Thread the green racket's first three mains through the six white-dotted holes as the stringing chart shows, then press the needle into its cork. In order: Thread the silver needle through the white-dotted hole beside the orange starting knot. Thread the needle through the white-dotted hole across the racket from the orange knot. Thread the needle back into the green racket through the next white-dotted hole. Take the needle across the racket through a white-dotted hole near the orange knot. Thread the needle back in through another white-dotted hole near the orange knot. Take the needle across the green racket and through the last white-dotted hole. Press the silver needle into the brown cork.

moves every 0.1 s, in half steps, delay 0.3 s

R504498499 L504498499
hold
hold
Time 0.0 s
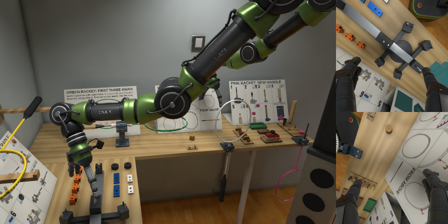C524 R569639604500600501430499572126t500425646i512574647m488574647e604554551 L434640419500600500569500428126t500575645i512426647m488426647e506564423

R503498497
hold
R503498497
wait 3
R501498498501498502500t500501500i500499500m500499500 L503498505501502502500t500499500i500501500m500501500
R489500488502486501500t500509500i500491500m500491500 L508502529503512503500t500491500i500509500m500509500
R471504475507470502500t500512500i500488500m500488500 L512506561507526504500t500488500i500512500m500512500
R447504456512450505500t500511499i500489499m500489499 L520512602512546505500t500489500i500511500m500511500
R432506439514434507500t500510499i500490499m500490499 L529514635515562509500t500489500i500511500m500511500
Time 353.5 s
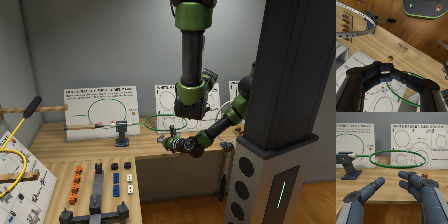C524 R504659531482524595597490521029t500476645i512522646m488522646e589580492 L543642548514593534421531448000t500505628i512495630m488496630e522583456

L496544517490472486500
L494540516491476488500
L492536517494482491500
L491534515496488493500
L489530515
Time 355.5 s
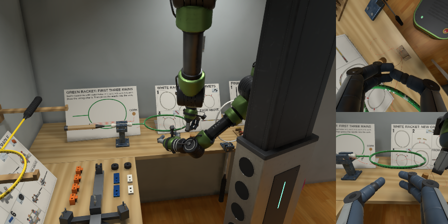C524 R504659531482524595597490521029t500476645i512522646m488522646e589580492 L540662557519594528446534423000t500505628i512495630m488496630e524579473

hold
hold
hold
hold
hold
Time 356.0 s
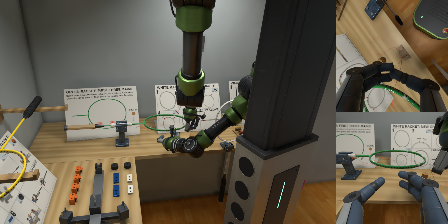C524 R504659531482524595597490521029t500476645i512522646m488522646e589580492 L539662557519594528446534423000t500505628i512495630m488496630e523579473

hold
hold
hold
hold
hold
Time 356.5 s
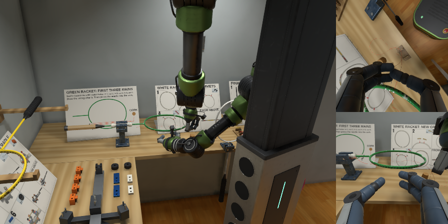C524 R504659531482524595597490521029t500476645i512522646m488522646e589580492 L539662557519594528446534423000t500505628i512495630m488496630e523579473

hold
hold
hold
hold
hold
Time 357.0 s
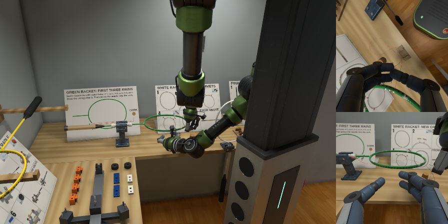C524 R504659531482524595597490521029t500476645i512522646m488522646e589580492 L539662557519594528446534423000t500505628i512495630m488496630e523579473

hold
hold
hold
hold
hold
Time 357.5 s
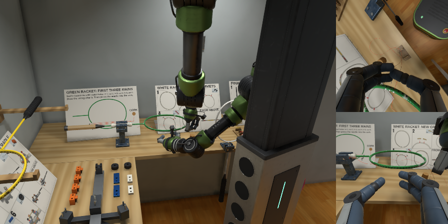C524 R504659531482524595597490521029t500476645i512522646m488522646e589580492 L539662557519594528446534423000t500505628i512495630m488496630e523579473

hold
hold
hold
hold
hold
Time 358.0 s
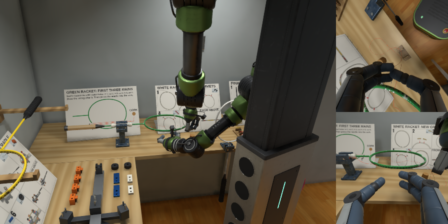C524 R504659531482524595597490521029t500476645i512522646m488522646e589580492 L539662557519594528446534423000t500505628i512495630m488496630e523579473

hold
hold
hold
hold
hold
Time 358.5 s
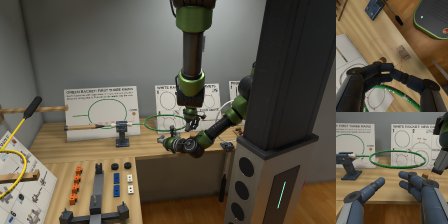C524 R504659531482524595597490521029t500476645i512522646m488522646e589580492 L539662557519594528446534423000t500505628i512495630m488496630e523579473

hold
hold
hold
hold
hold
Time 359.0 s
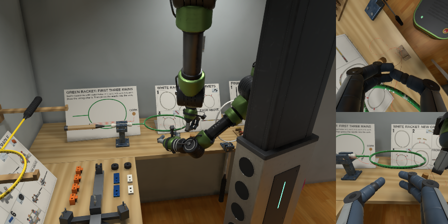C524 R504659531482524595597490521029t500476645i512522646m488522646e589580492 L539662557519594528446534423000t500505628i512495630m488496630e523579473

hold
hold
hold
hold
hold
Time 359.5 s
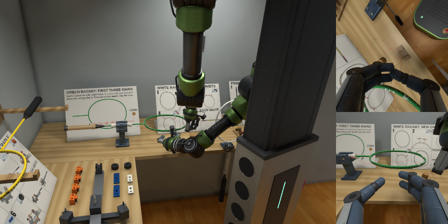C524 R504659531482524595597490521029t500476645i512522646m488522646e589580492 L539662557519594528446534423000t500505628i512495630m488496630e523579473

hold
hold
hold
hold
hold
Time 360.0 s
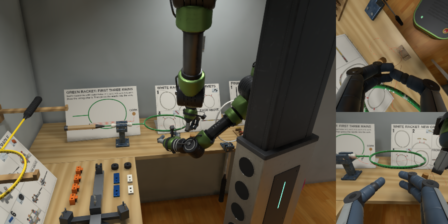C524 R504659531482524595597490521029t500476645i512522646m488522646e589580492 L539662557519594528446534423000t500505628i512495630m488496630e523579473

hold
hold
hold
hold
hold
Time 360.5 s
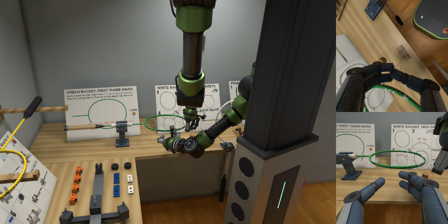C524 R504659531482524595597490521029t500476645i512522646m488522646e589580492 L539662557519594528446534423000t500505628i512495630m488496630e523579473

hold
hold
hold
hold
hold
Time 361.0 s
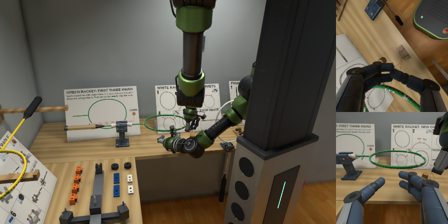C524 R504659531482524595597490521029t500476645i512522646m488522646e589580492 L539662557519594528446534423000t500505628i512495630m488496630e523579473

hold
hold
hold
hold
hold
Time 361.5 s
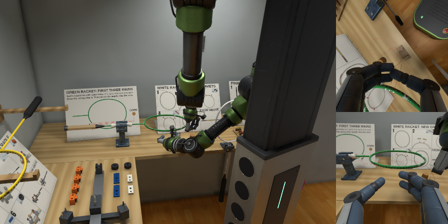C524 R504659531482524595597490521029t500476645i512522646m488522646e589580492 L539662557519594528446534423000t500505628i512495630m488496630e523579473

hold
hold
hold
hold
hold
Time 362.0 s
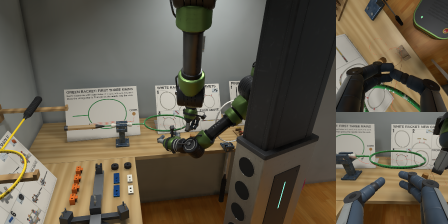C524 R504659531482524595597490521029t500476645i512522646m488522646e589580492 L539662557519594528446534423000t500505628i512495630m488496630e523579473

hold
hold
hold
hold
hold
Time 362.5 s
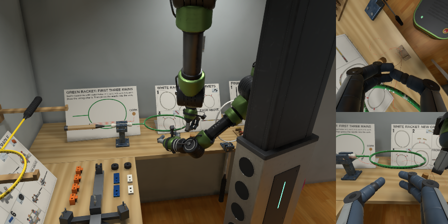C524 R504659531482524595597490521029t500476645i512522646m488522646e589580492 L539662557519594528446534423000t500505628i512495630m488496630e523579473

hold
hold
L499500502
L497500505500502500500
L494500508
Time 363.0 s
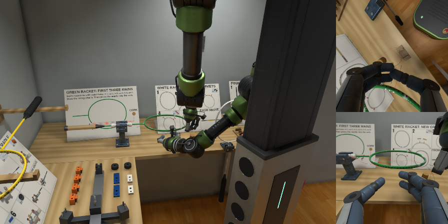C524 R504659531482524595597490521029t500476645i512522646m488522646e589580492 L539662557519594528446534423000t500505628i512495630m488496630e523579473

L494500508
hold
hold
hold
hold
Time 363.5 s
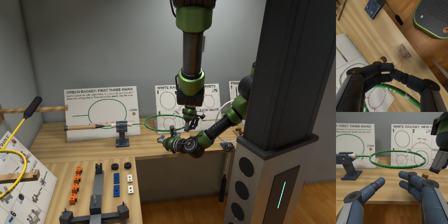C524 R504659531482524595597490521029t500476645i512522646m488522646e589580492 L539662558519594528445534423000t500505628i512495630m488496630e523578474

hold
hold
L499498498
hold
hold
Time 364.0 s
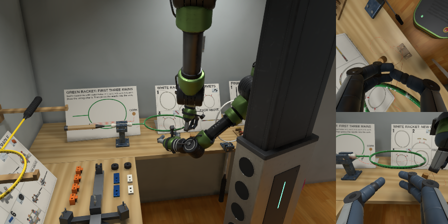C524 R504659531482524595597490521029t500476645i512522646m488522646e589580492 L538662559519594528445534423000t500505628i512495630m488496630e523578475

hold
hold
hold
hold
hold
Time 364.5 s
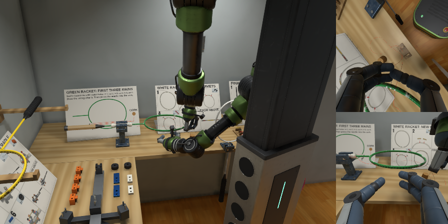C524 R504659531482524595597490521029t500476645i512522646m488522646e589580492 L538662559519594528445534423000t500505628i512495630m488496630e523578475

hold
hold
hold
hold
hold
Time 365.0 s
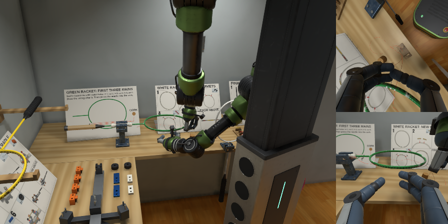C524 R504659531482524595597490521029t500476645i512522646m488522646e589580492 L538662559519594528445534423000t500505628i512495630m488496630e523578475

hold
hold
hold
hold
hold
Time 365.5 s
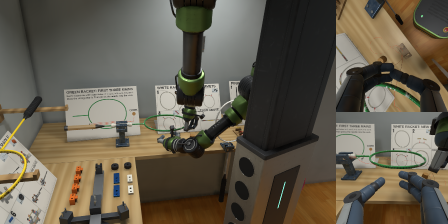C524 R504659531482524595597490521029t500476645i512522646m488522646e589580492 L538662559519594528445534423000t500505628i512495630m488496630e523578475

hold
hold
hold
hold
hold
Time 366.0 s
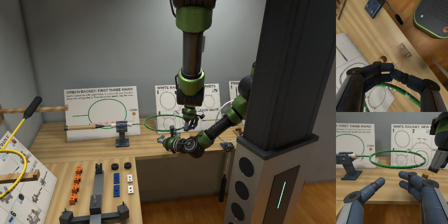C524 R504659531482524595597490521029t500476645i512522646m488522646e589580492 L538662559519594528445534423000t500505628i512495630m488496630e523578475

hold
hold
hold
hold
hold
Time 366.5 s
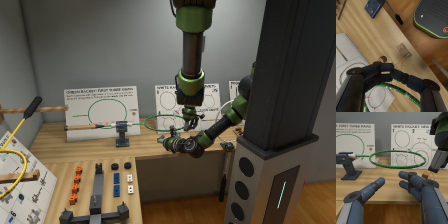C524 R504659531482524595597490521029t500476645i512522646m488522646e589580492 L538662559519594528445534423000t500505628i512495630m488496630e523578475

hold
hold
L500498500500498500500
L498498501
L496498501
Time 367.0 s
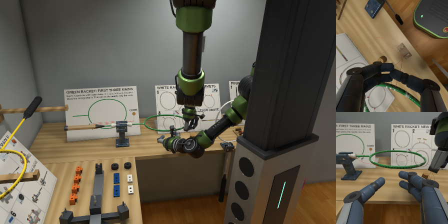C524 R504659531482524595597490521029t500476645i512522646m488522646e589580492 L538662559519594528445534423000t500505628i512495630m488496630e523578475

hold
L498500499
hold
L499500498
hold
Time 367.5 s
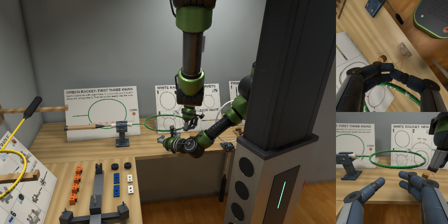C524 R504659531482524595597490521029t500476645i512522646m488522646e589580492 L538662559519594528446534423000t500505628i512495630m488496630e523578475

L500498500
hold
L500498500
hold
L500498500
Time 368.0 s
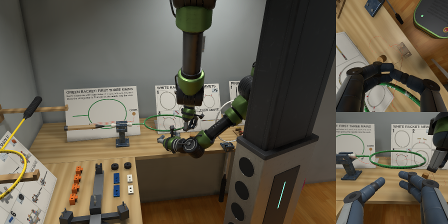C524 R504659531482524595597490521029t500476645i512522646m488522646e589580492 L537662559519594528446534423000t500505628i512495630m488496630e523578475

hold
hold
L500498500
hold
hold
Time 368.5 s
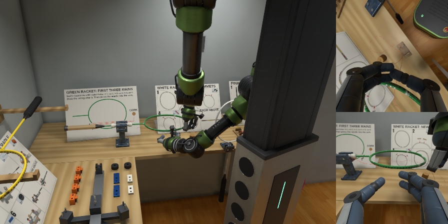C524 R504659531482524595597490521029t500476645i512522646m488522646e589580492 L537662559519594528446534423000t500505628i512495630m488496630e523578475

hold
hold
hold
hold
hold
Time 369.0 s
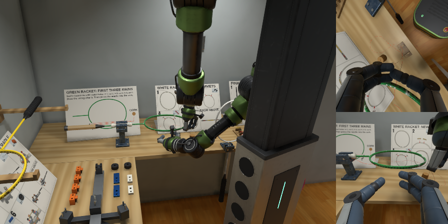C524 R504659531482524595597490521029t500476645i512522646m488522646e589580492 L537662559519594528446534423000t500505628i512495630m488496630e523578475

hold
hold
hold
hold
hold
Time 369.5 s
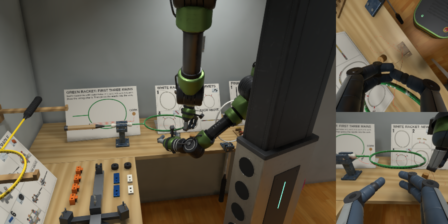C524 R504659531482524595597490521029t500476645i512522646m488522646e589580492 L537662559519594528446534423000t500505628i512495630m488496630e523578475

hold
hold
hold
hold
hold
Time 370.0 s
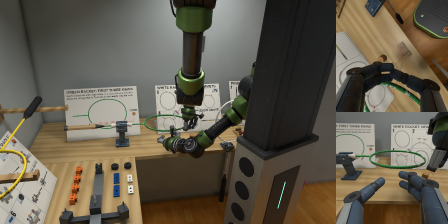C524 R504659531482524595597490521029t500476645i512522646m488522646e589580492 L537662559519594528446534423000t500505628i512495630m488496630e523578475

hold
hold
hold
hold
hold
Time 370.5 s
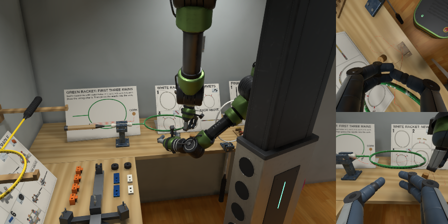C524 R504659531482524595597490521029t500476645i512522646m488522646e589580492 L537662559519594528446534423000t500505628i512495630m488496630e523578475

hold
hold
hold
hold
hold
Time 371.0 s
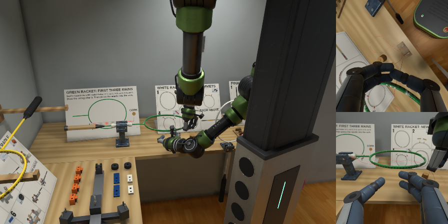C524 R504659531482524595597490521029t500476645i512522646m488522646e589580492 L537662559519594528446534423000t500505628i512495630m488496630e523578475

hold
hold
hold
hold
hold
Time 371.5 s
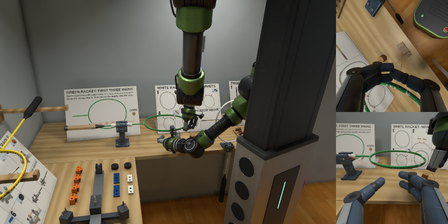C524 R504659531482524595597490521029t500476645i512522646m488522646e589580492 L537662559519594528446534423000t500505628i512495630m488496630e523578475

hold
hold
hold
hold
hold
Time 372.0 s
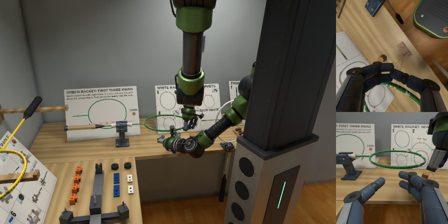C524 R504659531482524595597490521029t500476645i512522646m488522646e589580492 L537662559519594528446534423000t500505628i512495630m488496630e523578475

hold
hold
hold
hold
hold
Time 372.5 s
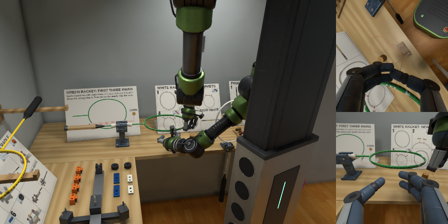C524 R504659531482524595597490521029t500476645i512522646m488522646e589580492 L537662559519594528446534423000t500505628i512495630m488496630e523578475

hold
hold
hold
hold
hold
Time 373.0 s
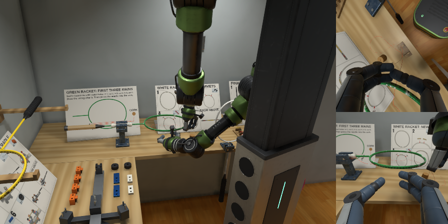C524 R504659531482524595597490521029t500476645i512522646m488522646e589580492 L537662559519594528446534423000t500505628i512495630m488496630e523578475

hold
hold
hold
hold
hold
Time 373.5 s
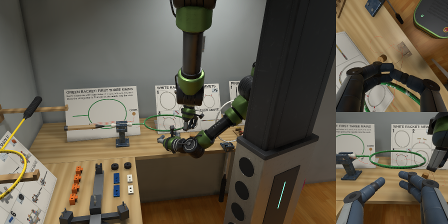C524 R504659531482524595597490521029t500476645i512522646m488522646e589580492 L537662559519594528446534423000t500505628i512495630m488496630e523578475

hold
hold
hold
hold
hold
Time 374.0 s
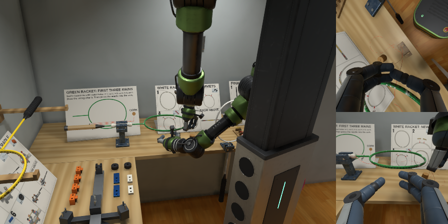C524 R504659531482524595597490521029t500476645i512522646m488522646e589580492 L537662559519594528446534423000t500505628i512495630m488496630e523578475

hold
hold
hold
hold
hold
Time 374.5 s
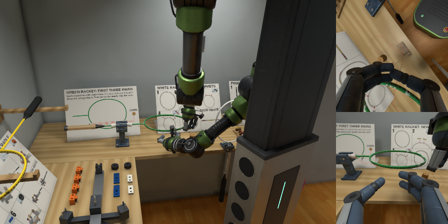C524 R504659531482524595597490521029t500476645i512522646m488522646e589580492 L537662559519594528446534423000t500505628i512495630m488496630e523578475

hold
hold
hold
hold
hold
